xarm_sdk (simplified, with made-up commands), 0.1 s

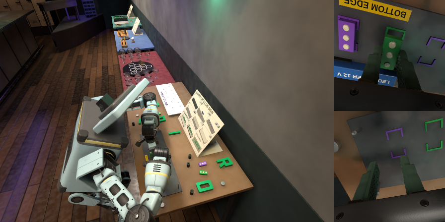R 358 -281 89, -2 0 -100, 0 100 0, 33. L 353 -54 51, 7 1 -100, 0 100 1, 23. Base. Camera 248 -839 1018, 20 76 -62, 96 -27 -2
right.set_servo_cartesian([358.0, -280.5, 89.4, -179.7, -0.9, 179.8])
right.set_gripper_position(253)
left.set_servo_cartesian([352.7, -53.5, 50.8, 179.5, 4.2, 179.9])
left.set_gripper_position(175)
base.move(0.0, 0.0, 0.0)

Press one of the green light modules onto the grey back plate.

right.set_servo_cartesian([357.9, -281.5, 89.4, -179.6, -0.8, 179.8])
left.set_servo_cartesian([352.7, -52.5, 44.8, 179.7, 4.1, 179.8])
left.set_gripper_position(0)
